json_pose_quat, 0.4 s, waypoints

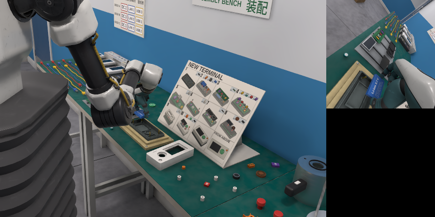R 517 -290 74, 14 -15 -98, 77 64 1, 35, tips 15 10 124, 15 76 125, 6 45 63, -10 43 55, -22 42 51. Base. Camera -664 -459 625, 91 6 -41, 9 -99 5
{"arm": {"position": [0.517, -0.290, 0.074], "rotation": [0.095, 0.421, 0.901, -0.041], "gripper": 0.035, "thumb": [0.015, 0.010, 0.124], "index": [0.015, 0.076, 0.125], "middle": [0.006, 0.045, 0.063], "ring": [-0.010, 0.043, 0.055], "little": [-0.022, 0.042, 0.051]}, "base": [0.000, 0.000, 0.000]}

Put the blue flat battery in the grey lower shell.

{"arm": {"position": [0.517, -0.290, 0.075], "gripper": 0.020, "thumb": [0.015, 0.026, 0.123], "index": [0.016, 0.060, 0.123], "little": [-0.021, 0.042, 0.051]}, "base": [-0.037, -0.017, 0.000]}
